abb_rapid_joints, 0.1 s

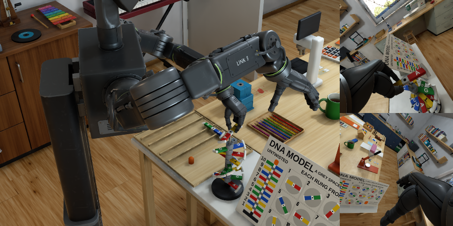R joints -7 126 25 120 102 -57 48, 461 -274 607, 0 0 -100, 100 0 0, 81, tips 13 -10 103, 18 89 104, 3 89 105, -11 90 102, -24 88 86. L joints 44 48 -67 118 50 -55 25, 436 79 274, -9 -9 -99, -73 69 0, 4, tips 12 -27 104, 13 -49 105, 5 -38 53, -9 -36 47, -18 -35 42. Torso joints 899. Base. Camera 28 -1148 1266, 12 80 -58, 98 -18 -4
T_ROB_R: MoveAbsJ [-6.9,126.4,24.6,120.2,102.1,-56.6,47.8], vmax, fine, tool0;
T_ROB_R: g_MoveTo 80.6;
T_ROB_R: Set_thumb [12.6,-10.3,103.3];
T_ROB_R: Set_index [17.7,89.0,104.3];
T_ROB_R: Set_middle [3.3,89.5,105.3];
T_ROB_R: Set_ring [-10.5,89.9,102.2];
T_ROB_R: Set_little [-23.7,87.8,85.8];
T_ROB_L: MoveAbsJ [43.9,48.1,-67.1,118.0,50.2,-54.6,24.8], vmax, fine, tool0;
T_ROB_L: g_MoveTo 3.5;
T_ROB_L: Set_thumb [12.5,-27.3,104.4];
T_ROB_L: Set_index [13.3,-48.8,105.4];
T_ROB_L: Set_middle [5.3,-38.1,52.9];
T_ROB_L: Set_ring [-8.8,-35.9,47.1];
T_ROB_L: Set_little [-18.4,-35.4,42.5];
Set_torso [899.3];
Set_base [0.0,0.0,0.0];

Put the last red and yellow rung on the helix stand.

T_ROB_L: MoveAbsJ [43.1,47.8,-67.5,117.0,49.5,-53.6,24.4], vmax, fine, tool0;
T_ROB_L: g_MoveTo 0.5;
T_ROB_L: Set_thumb [13.7,-39.8,100.5];
T_ROB_L: Set_index [15.3,-36.9,101.2];
T_ROB_L: Set_middle [5.2,-37.5,53.3];
T_ROB_L: Set_ring [-8.9,-36.0,47.0];
T_ROB_L: Set_little [-17.9,-35.1,42.6];
Set_base [0.1,-0.1,0.0];
